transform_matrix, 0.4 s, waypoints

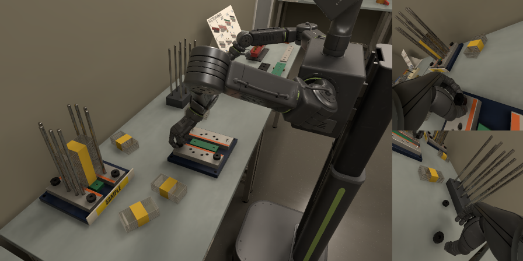R 496 -310 88, 0 0 -100, 78 63 0, 45, tips 13 11 105, 17 69 105, 3 69 105, -11 69 102, -23 71 91. L 469 227 57, 0 0 -100, -60 -80 0, 20, tips 12 -22 104, 19 -55 105, 4 -55 104, -8 -36 47, -18 -35 43. Base. Camera 103 882 691, 33 -72 -61, -91 -42 1
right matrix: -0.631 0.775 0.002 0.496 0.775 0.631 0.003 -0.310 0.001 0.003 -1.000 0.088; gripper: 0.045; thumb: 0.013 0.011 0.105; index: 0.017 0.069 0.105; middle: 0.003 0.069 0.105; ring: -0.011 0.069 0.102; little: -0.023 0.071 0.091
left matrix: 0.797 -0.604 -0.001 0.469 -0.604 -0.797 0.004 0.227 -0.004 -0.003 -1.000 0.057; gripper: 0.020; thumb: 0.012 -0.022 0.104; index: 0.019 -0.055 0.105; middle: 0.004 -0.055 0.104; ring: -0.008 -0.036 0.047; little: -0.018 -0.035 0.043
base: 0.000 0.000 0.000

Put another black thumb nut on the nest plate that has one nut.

right matrix: -0.631 0.775 0.002 0.496 0.775 0.631 0.002 -0.310 0.000 0.003 -1.000 0.088; thumb: 0.013 0.010 0.105; middle: 0.003 0.068 0.105; ring: -0.011 0.070 0.102
left matrix: 0.395 -0.919 -0.007 0.468 -0.919 -0.395 0.005 0.226 -0.008 0.004 -1.000 0.054; gripper: 0.006; thumb: 0.015 -0.039 0.099; index: 0.018 -0.044 0.101; middle: 0.004 -0.047 0.102; little: -0.018 -0.034 0.043
